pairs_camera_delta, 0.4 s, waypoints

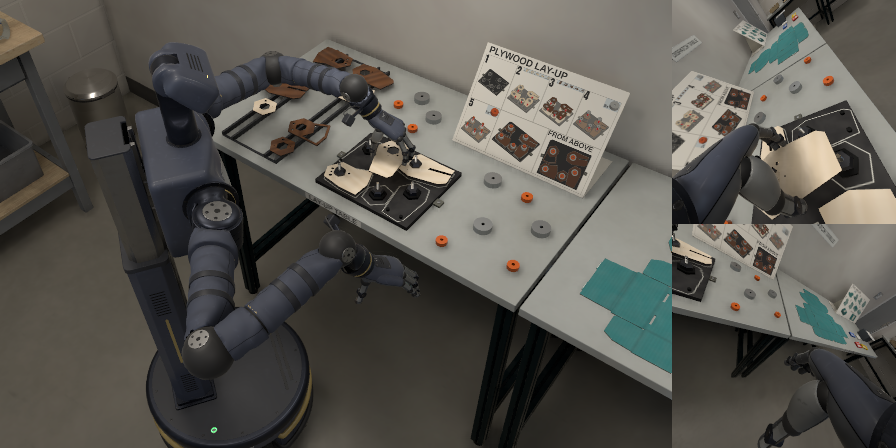R 106 148 1514, 4 70 72, 95 -25 18, 96, tips 15 -12 123, 21 106 124, 4 106 125, -13 107 122, -28 104 102. L 149 -186 1915, 4 70 72, -94 -22 27, 78, tips 16 0 125, 24 -91 125, 7 -94 125, -10 -43 56, -22 -41 51. Base. Camera 1351, -4 -69 -72

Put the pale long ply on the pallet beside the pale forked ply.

R: position x=+0 y=+0 z=+0 rotation rx=+0.1 ry=+0.0 rz=+0.0 thumb thumb_x=+0 thumb_y=+0 thumb_z=+0 | L: position x=+39 y=+66 z=-57 rotation rx=+0.4 ry=+7.8 rz=+7.2 grip=-15 thumb thumb_x=+1 thumb_y=-30 thumb_z=-1 index index_x=-1 index_y=+15 index_z=+0 middle middle_x=+0 middle_y=+16 middle_z=-1 ring ring_x=+0 ring_y=+0 ring_z=+0 little little_x=+0 little_y=+0 little_z=+0 | base forward=+0 left=+0 turn_left=+0.0
